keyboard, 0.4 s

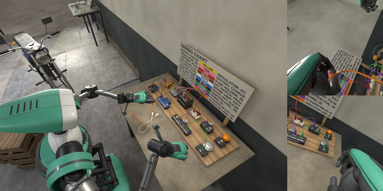R 104 762 313, -2 100 9, 98 0 20, 14, tips 17 26 106, 17 68 108, 7 44 74, -10 41 66, -21 39 59. L 7 746 655, 84 52 17, -54 73 42, 0, tips 17 -37 105, 18 -57 107, 6 -45 63, -10 -43 56, -22 -42 51. Base. Camera 984, -6 72 69, 100 8 0

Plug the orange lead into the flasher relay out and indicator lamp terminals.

L> d14 r48 s27 i4 e4 l11
